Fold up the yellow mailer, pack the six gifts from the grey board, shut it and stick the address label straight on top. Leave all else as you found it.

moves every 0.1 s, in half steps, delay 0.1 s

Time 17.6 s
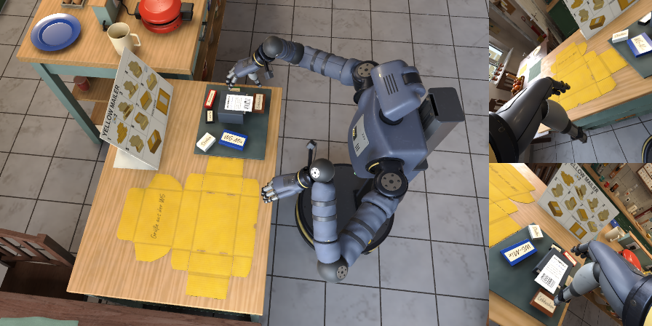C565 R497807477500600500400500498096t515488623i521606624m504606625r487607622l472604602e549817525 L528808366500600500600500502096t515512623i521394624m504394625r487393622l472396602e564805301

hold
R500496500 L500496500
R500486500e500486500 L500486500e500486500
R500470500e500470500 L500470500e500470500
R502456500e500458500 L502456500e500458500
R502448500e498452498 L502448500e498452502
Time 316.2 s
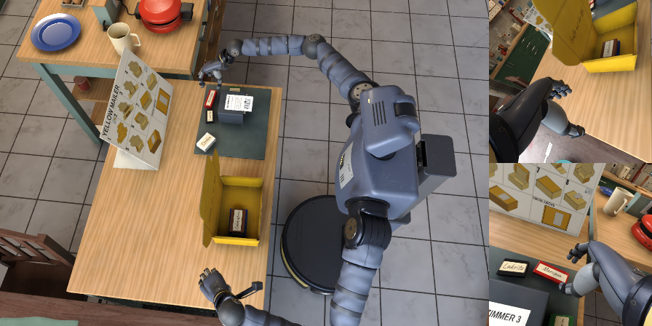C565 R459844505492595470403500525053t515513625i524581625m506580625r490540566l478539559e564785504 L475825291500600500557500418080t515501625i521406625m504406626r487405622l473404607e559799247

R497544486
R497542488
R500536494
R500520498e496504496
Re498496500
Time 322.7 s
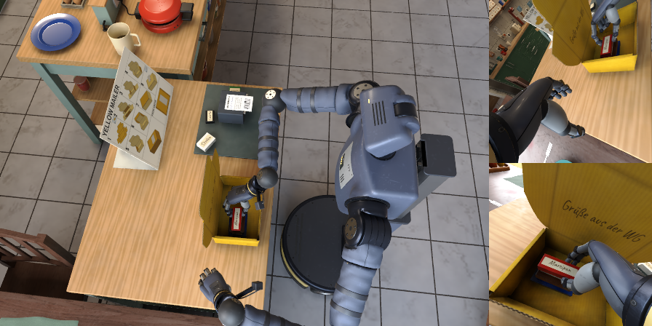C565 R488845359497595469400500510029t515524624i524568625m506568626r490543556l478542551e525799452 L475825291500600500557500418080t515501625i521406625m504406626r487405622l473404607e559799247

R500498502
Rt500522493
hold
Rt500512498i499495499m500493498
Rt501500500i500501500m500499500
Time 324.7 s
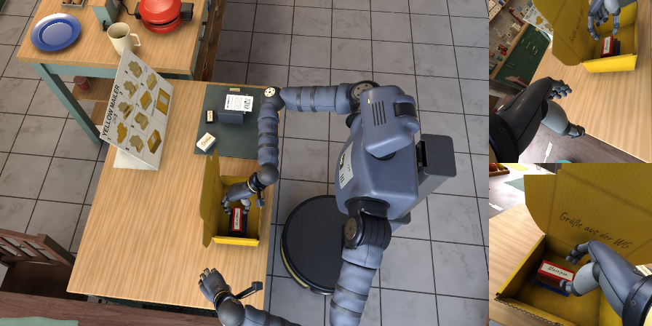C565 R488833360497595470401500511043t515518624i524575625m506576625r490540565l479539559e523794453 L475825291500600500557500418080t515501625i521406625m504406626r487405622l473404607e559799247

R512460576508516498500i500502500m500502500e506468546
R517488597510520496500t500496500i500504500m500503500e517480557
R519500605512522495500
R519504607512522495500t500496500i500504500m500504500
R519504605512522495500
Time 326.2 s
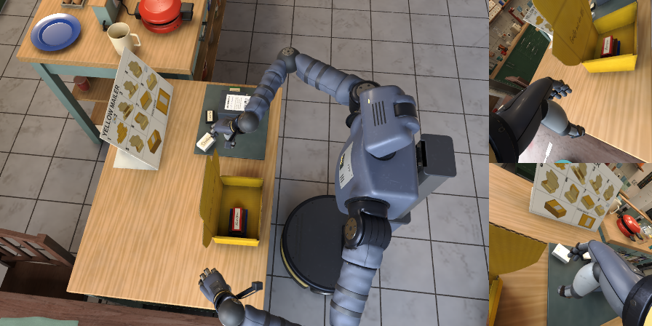C565 R471829431498600497418501558067t515506625i524588625m506588625r490540566l479539559e538782486 L475825291500600500557500418080t515501625i521406625m504406626r487405622l473404607e559799247

R420516550506510498500t500498500i500502500m500502500
R428536543504508500500e483504479
R449550532502506500500
R477552515
R496542500
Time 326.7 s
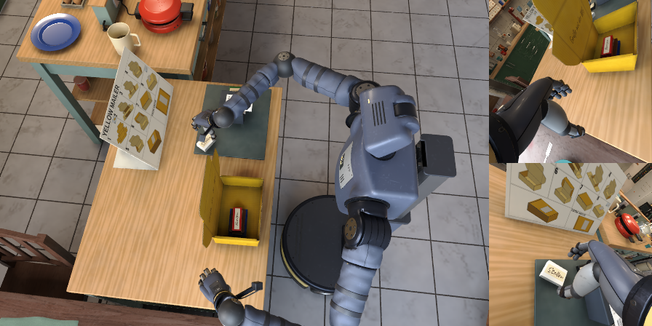C565 R456838442501600499423501563070t515505625i524589625m506589625r490540566l479539559e535784481 L475825291500600500557500418080t515501625i521406625m504406626r487405622l473404607e559799247

R500520498
hold
hold
R500518500
R498536500
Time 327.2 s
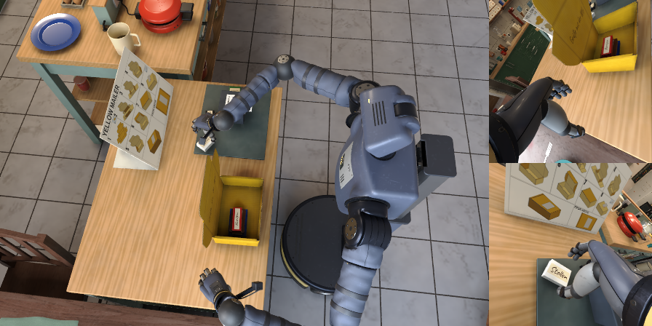C565 R455842441500600500422500563070t515505625i524589625m506589625r490540566l479539559e535786481 L475825291500600500557500418080t515501625i521406625m504406626r487405622l473404607e559799247

R496548500
R496548500
R500546498
R502536498
R502520500
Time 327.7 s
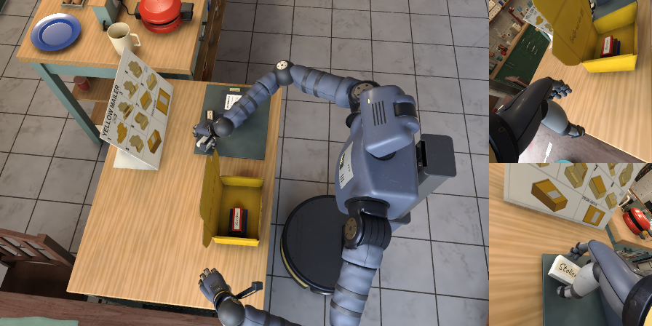C565 R455853441500600499422500563070t515505625i524589625m506589625r490540566l479539559e535791479 L475825291500600500557500418080t515501625i521406625m504406626r487405622l473404607e559799247

R502506500
hold
Rt500504500i500496500m500496500
Rt500511500i500488500m500488500
Rt500511500i500488500m500488500
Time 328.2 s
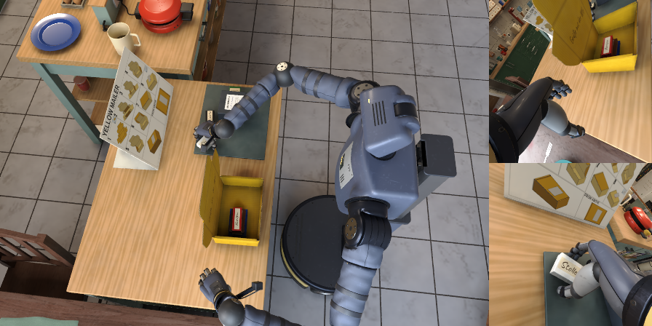C565 R455855441500600499422500563065t515507625i524587625m506587625r490540566l479539559e535792478 L475825291500600500557500418080t515501625i521406625m504406626r487405622l473404607e559799247

Rt500511500i500488500m500488500
Rt500510500m500490500
Rt500498500i500499500m499500500
R500500500t501507499i499497499m500498499r500500499l500501499
Rt501517497i499493499m500494498r500500497l500501498
Rt502523495i499490498m500490497l501500497
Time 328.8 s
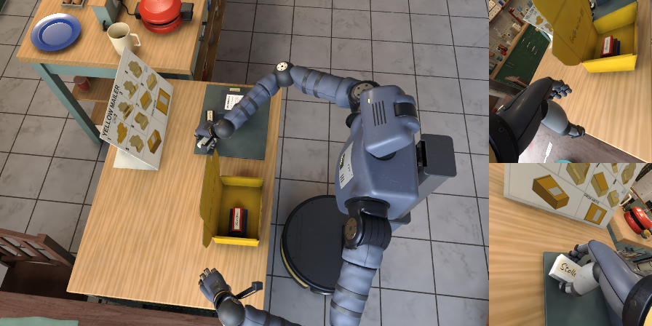C565 R455855441500600499422500563045t515516625i524575625m506576625r490540565l479539559e535792478 L475825291500600500557500418080t515501625i521406625m504406626r487405622l473404607e559799247

Ri499489498r500500497l501500497
Rt501523495i499486498m499487497r500500497
Rr500500497l500500498
R500496500r500500497l500500498
R500484502l500501498e498486504
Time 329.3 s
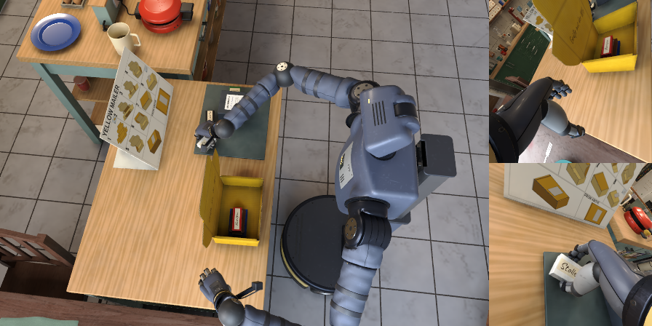C565 R455855441500600499422500563043t515517624i524575626m506575625r490540561l479539555e535792478 L475825291500600500557500418080t515501625i521406625m504406626r487405622l473404607e559799247

R500468502r500501498l500501498
R500454502
R502452500
R502468500r499501498l500501499
hold
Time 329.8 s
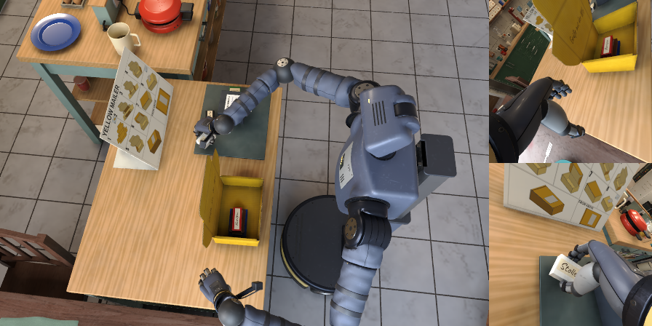C565 R455845441500600499422500563043t515517624i524574626m506575625r490541558l479540552e535788480 L475825291500600500557500418080t515501625i521406625m504406626r487405622l473404607e559799247

hold
Rr500502499l500501499
R500494500
R500466502
R502434500
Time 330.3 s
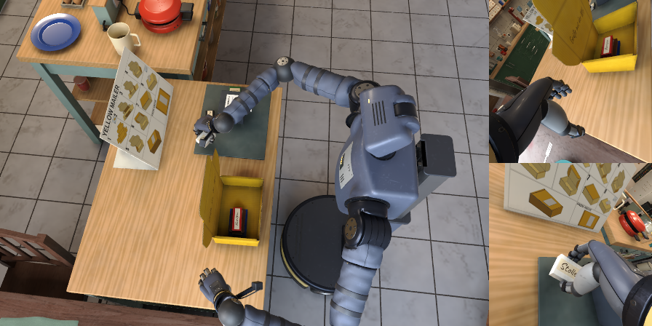C565 R455842442500600499422500563043t515517624i524574626m506575625r490543556l478542551e535787480 L475825291500600500557500418080t515501625i521406625m504406626r487405622l473404607e559799247

R518418491502496500500e501460514
R541420478502494500500e507460520
R568448461500492500500e513478521
R586480450500488500500e515498517
R595500444500488498500e513506513
